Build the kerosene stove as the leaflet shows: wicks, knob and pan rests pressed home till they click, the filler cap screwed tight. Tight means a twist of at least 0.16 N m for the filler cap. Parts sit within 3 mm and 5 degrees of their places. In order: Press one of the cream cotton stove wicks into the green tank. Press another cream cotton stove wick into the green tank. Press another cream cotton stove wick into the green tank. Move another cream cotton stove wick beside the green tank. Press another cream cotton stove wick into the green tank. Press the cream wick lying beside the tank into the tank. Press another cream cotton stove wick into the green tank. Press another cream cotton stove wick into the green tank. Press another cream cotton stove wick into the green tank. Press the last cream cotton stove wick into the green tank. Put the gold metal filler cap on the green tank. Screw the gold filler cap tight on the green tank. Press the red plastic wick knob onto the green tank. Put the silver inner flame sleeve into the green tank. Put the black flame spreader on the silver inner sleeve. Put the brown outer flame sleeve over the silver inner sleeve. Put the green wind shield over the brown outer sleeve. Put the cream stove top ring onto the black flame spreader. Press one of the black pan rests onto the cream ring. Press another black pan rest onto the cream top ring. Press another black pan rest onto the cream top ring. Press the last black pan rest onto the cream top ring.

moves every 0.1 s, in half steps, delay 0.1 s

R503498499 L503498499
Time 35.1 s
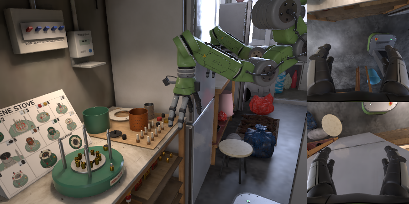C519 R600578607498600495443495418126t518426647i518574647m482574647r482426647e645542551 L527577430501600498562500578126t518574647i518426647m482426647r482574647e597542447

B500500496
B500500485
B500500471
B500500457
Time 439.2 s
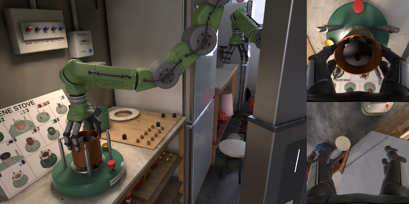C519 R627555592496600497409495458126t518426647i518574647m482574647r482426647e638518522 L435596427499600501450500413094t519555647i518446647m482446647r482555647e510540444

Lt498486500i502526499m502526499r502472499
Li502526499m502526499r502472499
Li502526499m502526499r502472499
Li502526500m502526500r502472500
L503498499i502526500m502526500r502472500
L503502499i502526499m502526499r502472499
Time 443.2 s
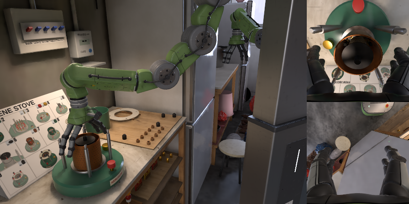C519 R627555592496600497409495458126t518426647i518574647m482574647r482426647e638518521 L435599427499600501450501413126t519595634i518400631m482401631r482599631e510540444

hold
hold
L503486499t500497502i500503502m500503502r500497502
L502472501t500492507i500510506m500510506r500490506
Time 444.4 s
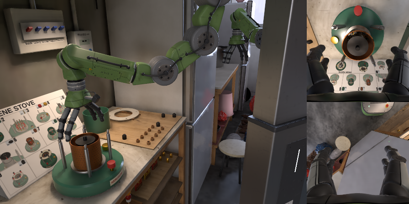C519 R627555592496600497409495458126t518426647i518574647m482574647r482426647e638518521 L435584427498600501450500413126t518586639i518415639m482415639r482585639e508536444

hold
hold
hold
B508500500
B520500500
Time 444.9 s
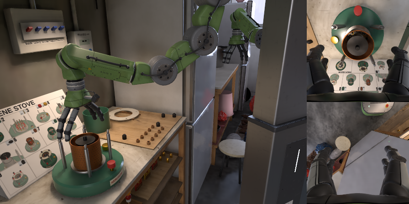C519 R627555592496600497409495458126t518426647i518574647m482574647r482426647e638518522 L435583427499600501450501413126t518586639i518414639m482414639r482586639e508536445

B532500500
B536500500
B533500500
B522500500
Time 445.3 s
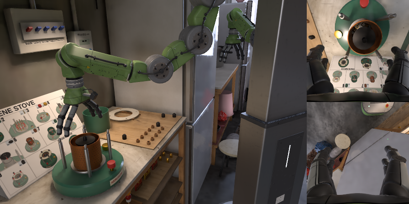C519 R623555602496600497409495458126t518426647i518574647m482574647r482426647e634518532 L431583437498600502450501413126t518586639i518414639m482414639r482586639e503536454

hold
hold
hold
L507496492
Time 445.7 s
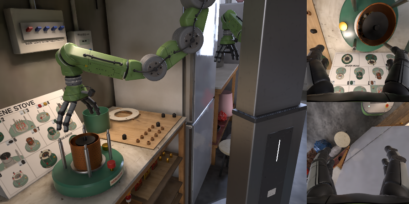C519 R620555609496600497409495458126t518426647i518574647m482574647r482426647e632518536 L427584444499600501450500413126t518586639i518414639m482414639r482586639e501536459

hold
hold
hold
hold
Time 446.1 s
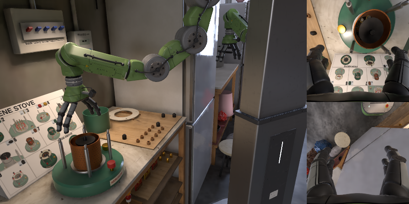C519 R620555608496600497409495458126t518426647i518574647m482574647r482426647e631518537 L428584443499600501450500413126t518586639i518414639m482414639r482586639e501536459

hold
hold
L507498516
L507498543
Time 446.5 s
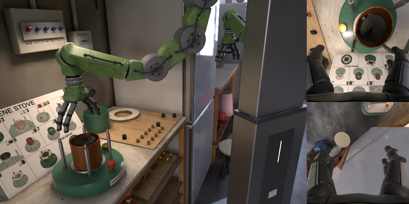C519 R620555608496600497409495458126t518426647i518574647m482574647r482426647e631518537 L428583443499600501450500413126t518586639i518414639m482414639r482586639e501536459

L510498568
L510498584
L513502595
R503500499 L513502597
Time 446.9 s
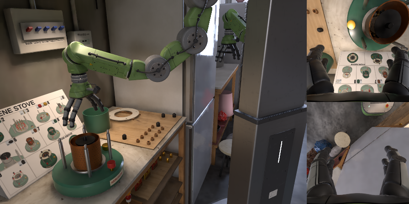C519 R620555608496600497409495458126t518426647i518574647m482574647r482426647e631518537 L430584458498600501450500413126t518586639i518414639m482414639r482586639e505539466

L512506597
L509510597
L505510600
L505510604
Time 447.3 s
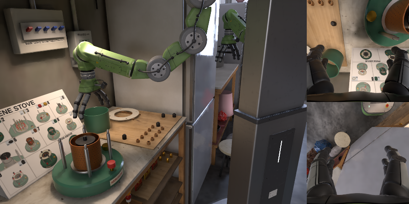C519 R620555608496600497409495458126t518426647i518574647m482574647r482426647e631518537 L432586480499600501450500413126t518586639i518414639m482414639r482586639e506540474

L505512604
L505512600
L500512597
L494514596
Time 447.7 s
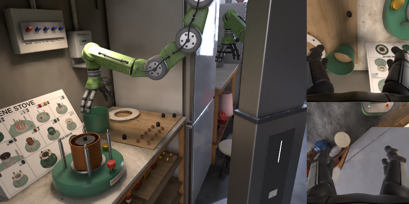C519 R620555608496600497409495458126t518426647i518574647m482574647r482426647e631518537 L432589502499600501450500413126t518586639i518414639m482414639r482586639e504539482

L474520589
L456526576
L448528562
L453528547
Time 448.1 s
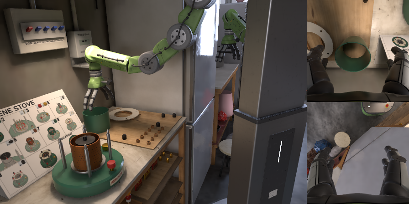C519 R620555608496600497409495458126t518426647i518574647m482574647r482426647e631518537 L425594521499600500450500413126t518586639i518414639m482414639r482586639e493532492

L468524528
L482520511
L493512500
hold
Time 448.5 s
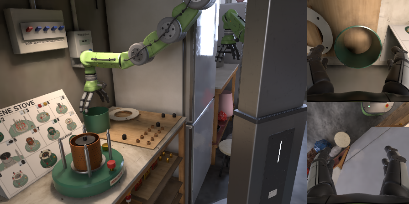C519 R620555608496600497409495458126t518426647i518574647m482574647r482426647e631518537 L419600526499600501450500413126t518586639i518414639m482414639r482586639e488526495

hold
hold
L503510499t500498502i500503502m500502502r500498502
L503520499t500498501i500505503m500503502r500497502
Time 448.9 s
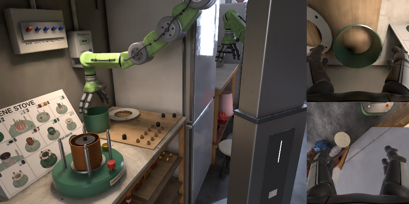C519 R620555608496600497409495458126t518426647i518574647m482574647r482426647e631518537 L419600526499600501450500413126t518586639i518414639m482414639r482586639e488526495

L503526499t500492504i500514507m500513506r500488506
L501526498t500499501i500504502m500504502r500497502
L503520499t500494503i500510504m500510504r500490504
L504512498t500502499i500494497m500495498r500504498
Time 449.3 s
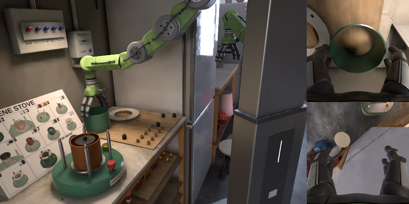C519 R620555608496600497409495458126t518426647i518574647m482574647r482426647e631518537 L419606526499600501450500413126t518581642i518423644m482422643r482579643e486524496

L504508498t500502499
L503504499i500492496
L503500499i500497499
hold
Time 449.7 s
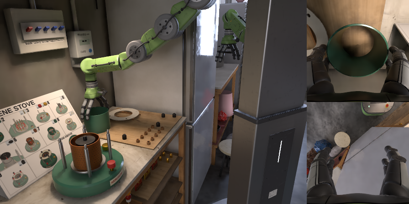C519 R620555608496600497409495458126t518426647i518574647m482574647r482426647e631518537 L419608526499600501450501413126t518583641i518417641m482418642r482582642e486524496

hold
Li500501500
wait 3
L504496500
hold
hold
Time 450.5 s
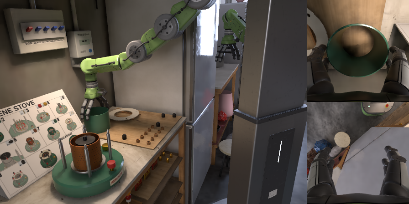C519 R620555608496600497409495458126t518426647i518574647m482574647r482426647e631518537 L419608527499600501450500413126t518583641i518417642m482417642r482582641e486524496

hold
Lt500495503i500505503m500506503r500496503
Lt500489505i500511505m500511505r500490505
Lt500489505i500512505m500512505r500488505
Lt500492503i500510503m500509503r500488503
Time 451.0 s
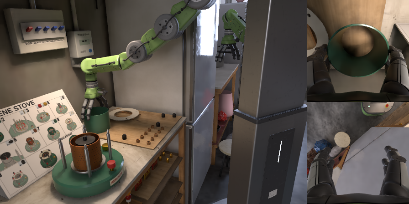C519 R620555608496600497409495458126t518426647i518574647m482574647r482426647e631518537 L419608527499600501450500413126t518575645i518425645m482425645r482576645e486524496

Lt500502500i500510504m500509504r500496502
Lt500494502i500524507m500524506r500483506
Lt500482505i500539507m500538507r500468508
Lt500477505i500540505m500540505r500460507
Lt500477505m500538505r500460507
hold
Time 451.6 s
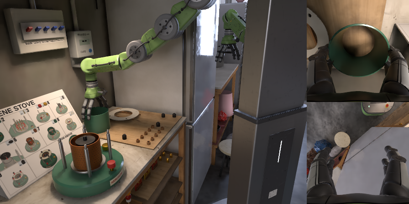C519 R620555608496600497409495458126t518426647i518574647m482574647r482426647e631518537 L419608527499600502450501413126t519575645i518429647m482430647r482575645e486524496

Lt500479505r500462507
hold
hold
L504492498
L504484498
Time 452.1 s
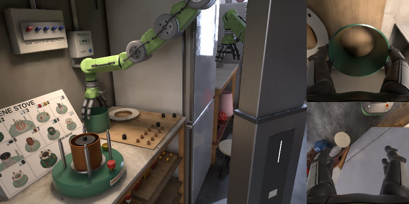C519 R620555608496600497409495458126t518426647i518574647m482574647r482426647e631518537 L419608527499600502450501413126t519574645i518429646m482430647r482575645e486525496

L503472499
L502464501
L505458499
L506456497
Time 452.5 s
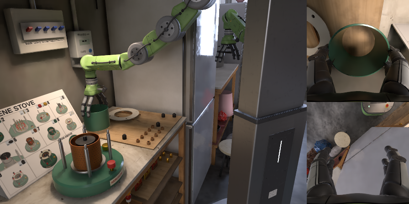C519 R620555608496600497409495458126t518426647i518574647m482574647r482426647e631518537 L419601527498600502450501413126t519574645i518429646m482430647r482575645e488527495

L505472496
L504488498
L503496499
hold
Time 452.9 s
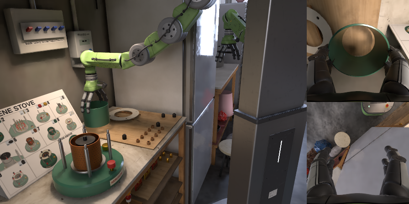C519 R620555608496600497409495458126t518426647i518574647m482574647r482426647e631518537 L419598526499600501450500413126t519574645i518429647m482430647r482575645e489527495

L503494499
L508484493t499478506i500537505m500537505r500461507
L517474487
L525464480
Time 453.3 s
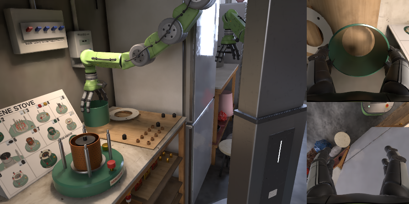C519 R620555608496600497409495458126t518426647i518574647m482574647r482426647e631518537 L420596525498600501450500413126t518574645i518429647m482430647r482575645e491529494

L531454474
L531448470
L532446465
L526446459
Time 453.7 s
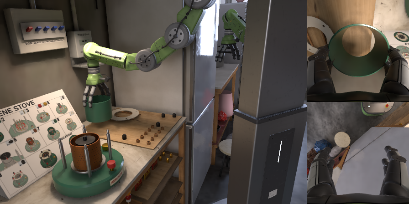C519 R620555608496600497409495458126t518426647i518574647m482574647r482426647e631518537 L426587520498600502450500413126t518574645i518429647m482429647r482575645e496533490

L517448450
L509454443
L503458439
L499460437t500477506m500536505r500460507
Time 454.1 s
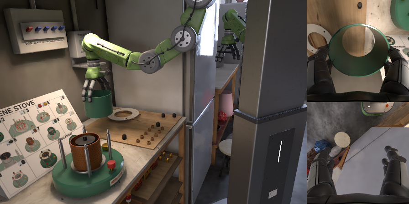C519 R620555608496600497409495458126t518426647i518574647m482574647r482426647e631518537 L429576508498600502450501413126t518574645i518429647m482429647r482574645e499534484

L497460436
L497462436
L497464436
L497470434
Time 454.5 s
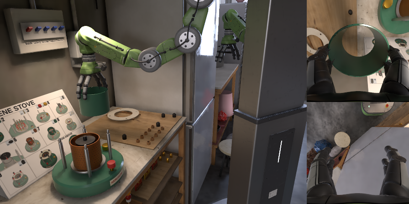C519 R620555608496600497409495458126t518426647i518574647m482574647r482426647e631518537 L427569494498600502450501413126t519574645i518429647m482429647r482574645e499531479

L493474432
L491478431
L491482431
L492484429
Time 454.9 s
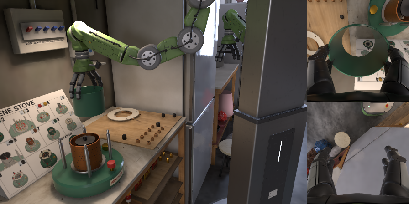C519 R620555608496600497409495458126t518426647i518574647m482574647r482426647e631518537 L425564479499600502450501413126t519574645i518429647m482429647r482574645e497527473

L491486431i501536505m501535505r501460507
L493486432
L496486431
L502486428
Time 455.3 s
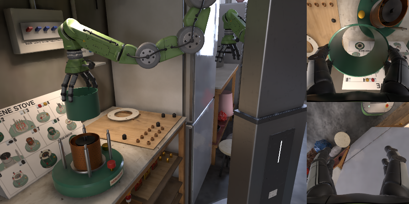C519 R620555608496600497409495458126t518426647i518574647m482574647r482426647e631518537 L423563466499600502450501413126t519574645i518429646m482429647r482574645e496525469

L507490428
L514494427
L517496429
L521496431t499476506i501535505m501535505r501460507
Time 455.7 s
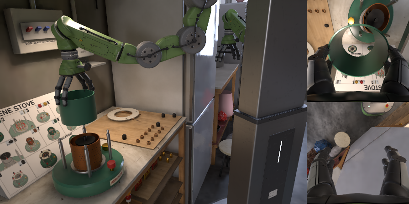C519 R620555608496600497409495458126t518426647i518574647m482574647r482426647e631518537 L425561449498600502450501413126t519574645i518429646m482429647r482574645e496524461

L523496432
L529498434
L534498437
L536500445
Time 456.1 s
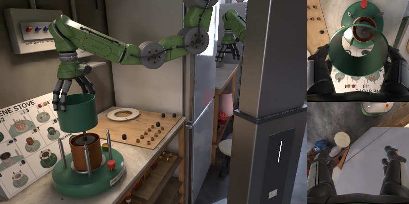C519 R620555608496600497409495458126t518426647i518574647m482574647r482426647e631518537 L430562435498600502450501413126t518574645i518428646m482429646r482574645e500524455

L534498457
L527500469
L519498479
L509498489
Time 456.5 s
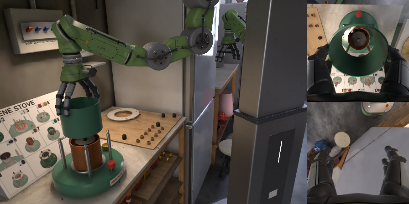C519 R620555608496600497409495458126t518426647i518574647m482574647r482426647e631518537 L436562428498600502450501413126t518574645i518428646m482429646r482574645e504525453

hold
hold
hold
L502506501
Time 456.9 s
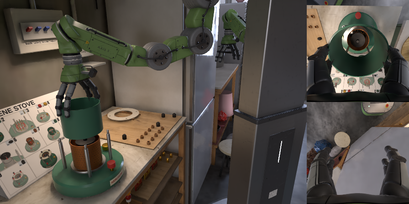C519 R620555608496600497409495458126t518426647i518574647m482574647r482426647e631518537 L436562427499600501450501413126t518574645i518428646m482429646r482574645e503525453

L502518501
L501530503e505512503
L501538503
L502546501
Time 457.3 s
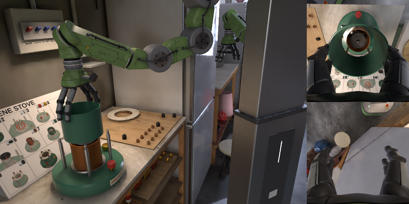C519 R620555608496600497409495458126t518426647i518574647m482574647r482426647e631518537 L435569428499600501450501413126t518574645i518428646m482429646r482574645e504528453

L503550499
L504550498
L505550499
L504550498
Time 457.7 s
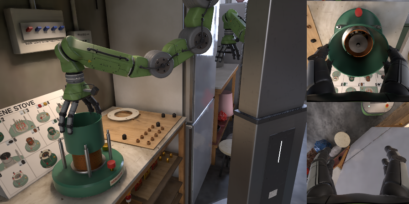C519 R620555608496600497409495458126t518426647i518574647m482574647r482426647e631518537 L435580428499600501450501413126t518574645i518428646m482429646r482574646e505533454

L503550499
L503544499
L504536500
L504526500
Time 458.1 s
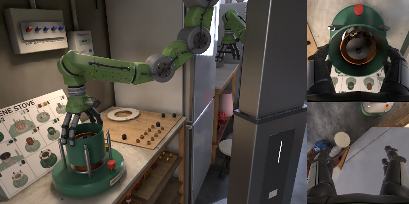C519 R620555608496600497409495458126t518426647i518574647m482574647r482426647e631518537 L435590428499600501450501413126t518573646i518428646m482429646r482574646e506536454

L503516499
L503506499
hold
hold
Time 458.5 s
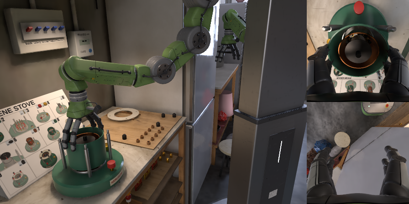C519 R620555608496600497409495458126t518426647i518574647m482574647r482426647e631518537 L435593428499600501450501413126t518573646i518428646m482429646r482574646e507538454

hold
L503500499
L501504498
L501508498t499475505i501535505m501535505r501460506
L501510498
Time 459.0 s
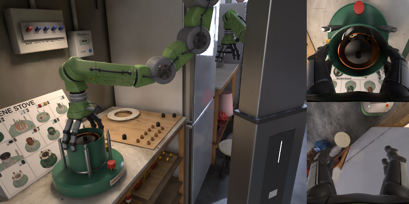C519 R620555608496600497409495458126t518426647i518574647m482574647r482426647e631518537 L435594428499600501450501413126t518573646i518428646m482429646r482574646e507538454

L503506499
Li501537505m501536505r501462506
hold
hold
L503500499
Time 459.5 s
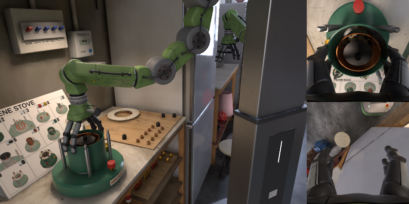C519 R620555608496600497409495458126t518426647i518574647m482574647r482426647e631518537 L435596428499600501450500413126t518572646i518428646m482428646r482572646e507538454

L503504499
hold
hold
hold
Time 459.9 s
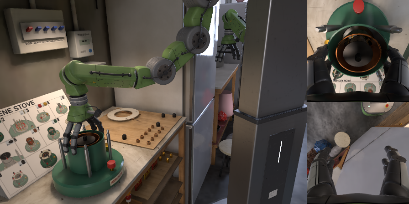C519 R620555608496600497409495458126t518426647i518574647m482574647r482426647e631518537 L435597428499600501450500413126t518572646i518428646m482428646r482572646e507539454

L503498499
L503500499
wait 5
L503498499
hold
Li501537506m501537506r501463507
hold
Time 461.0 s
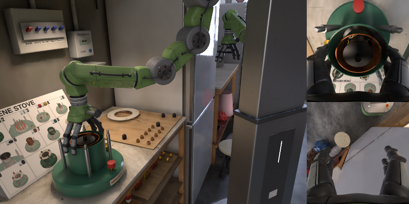C519 R620555608496600497409495458126t518426647i518574647m482574647r482426647e631518537 L435597428498600501450500413126t518572646i518427646m482428646r482573646e507539454

hold
L503500499
hold
L503502499
hold
hold
L503498499
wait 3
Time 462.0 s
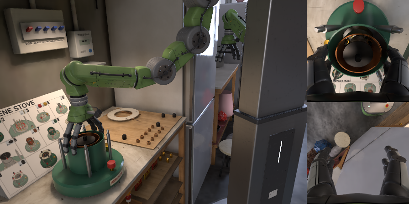C519 R620555608496600497409495458126t518426647i518574647m482574647r482426647e631518537 L435597428498600501450500413126t519574645i518425645m482425645r482575645e507539454

Lt500488504i500519505m500519505r500482505
Lt500499500i500500501m500500501r500500501
Lt500501500i500499500m500499500r500501500
Lt500501500i500499500m500499500
Lt500501501i500500501m500500501r500500501
Lt500502500i500499500m500499500r500501500
Lt500507497i500494497m500494497r500506497
Lt500510493i500491494m500491494r500510493
Lt500507495i500493495r500508494
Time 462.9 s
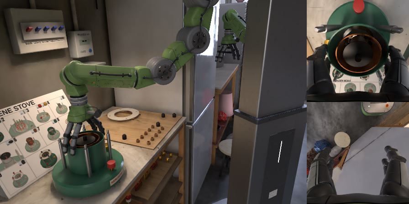C519 R620555608496600497409495458126t518426647i518574647m482574647r482426647e631518537 L435597428499600501450500413126t519580643i518420644m482420643r482580644e507539454

Lt500502499i500497498m500497498r500503498
Lt500499501r500499501
hold
hold
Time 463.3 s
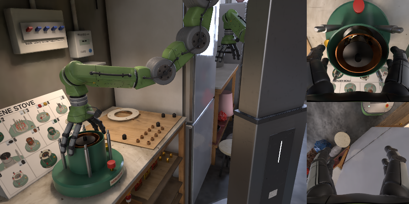C519 R620555608496600497409495458126t518426647i518574647m482574647r482426647e631518537 L435597428499600501450500413126t519584641i518415640m482415640r482584641e507539454

hold
L503486499
L503472499
L503458499
L503450499
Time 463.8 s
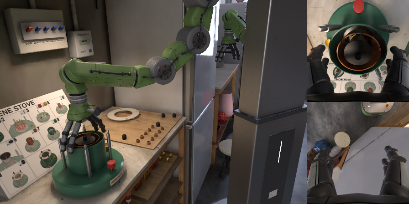C519 R620555608496600497409495458126t518426647i518574647m482574647r482426647e631518537 L435594428498600501450500413126t519584641i518415640m482416640r482584641e507538454

L501450498
L503460499
L503476499
hold
